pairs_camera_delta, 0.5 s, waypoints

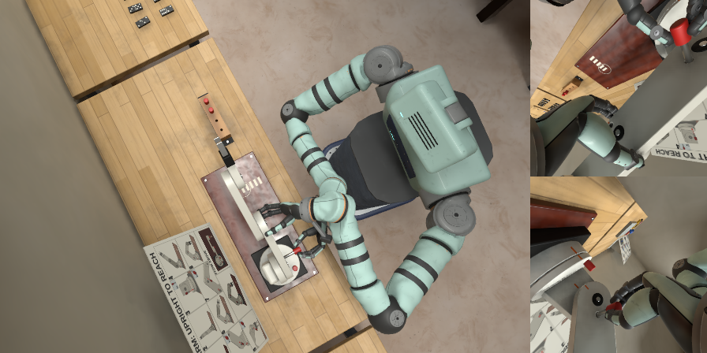R 95 210 1071, -86 49 -12, 50 86 -13, 9, tips 13 28 104, 18 50 105, 3 50 104. L -3 127 994, -88 47 -7, 30 43 -85, 66, tips 13 2 105, 18 -77 105, 4 -77 106. Base. Camera 2055, 0 -14 -99

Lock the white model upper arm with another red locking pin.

R: position x=-8 y=+3 z=-1 rotation rx=+0.4 ry=+0.7 rz=+0.5 grip=-9 thumb thumb_x=+1 thumb_y=+7 thumb_z=-2 index index_x=+0 index_y=-5 index_z=-2 middle middle_x=+0 middle_y=-1 middle_z=+0 | L: position x=+0 y=-1 z=+0 rotation rx=+0.0 ry=+0.1 rz=+0.0 grip=-14 thumb thumb_x=-2 thumb_y=-35 thumb_z=-3 index index_x=+0 index_y=+24 index_z=-2 middle middle_x=+0 middle_y=+13 middle_z=-1 | base forward=+0 left=+1 turn_left=+0.0
